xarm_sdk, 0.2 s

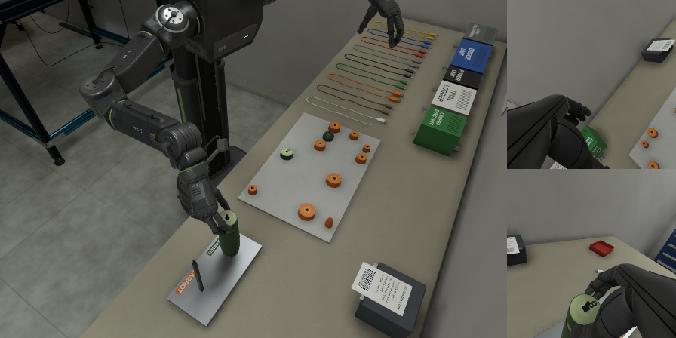R 599 -483 170, 31 32 -90, 72 -69 0, 39, tips 14 12 104, 20 63 105, 5 63 105, -9 36 47, -18 35 43. L 566 107 371, 0 0 -100, -100 0 0, 81, tips 13 10 103, 18 -89 104, 3 -90 105, -11 -90 102, -24 -88 86. Base. Camera 951 -752 828, -47 47 -75, 71 70 0
right.set_servo_cartesian([599.1, -483.3, 170.1, 179.8, -26.5, 46.1])
right.set_gripper_position(408)
right.move_thumb(13.6, 12.0, 104.5)
right.move_index(19.9, 63.4, 105.2)
right.move_middle(5.4, 63.4, 105.2)
right.move_ring(-8.7, 36.2, 47.1)
right.move_little(-18.3, 34.9, 43.1)
left.set_servo_cartesian([565.6, 107.0, 370.9, 179.9, 0.1, -89.9])
left.set_gripper_position(850)
left.move_thumb(12.7, 10.3, 103.3)
left.move_index(17.7, -89.1, 104.2)
left.move_middle(3.3, -89.6, 105.2)
left.move_ring(-10.5, -90.1, 102.1)
left.move_little(-23.7, -87.9, 85.7)
base.move(0.0, 0.0, 0.0)

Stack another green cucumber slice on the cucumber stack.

right.set_servo_cartesian([598.8, -483.1, 158.1, 179.8, -26.5, 46.1])
right.set_gripper_position(255)
right.move_thumb(14.7, 26.2, 102.4)
right.move_index(19.4, 55.9, 104.0)
right.move_middle(5.3, 57.0, 103.9)
right.move_ring(-8.9, 36.4, 46.9)
right.move_little(-17.8, 34.1, 43.8)
left.set_servo_cartesian([565.4, 107.0, 371.0, 179.9, 0.0, -89.9])
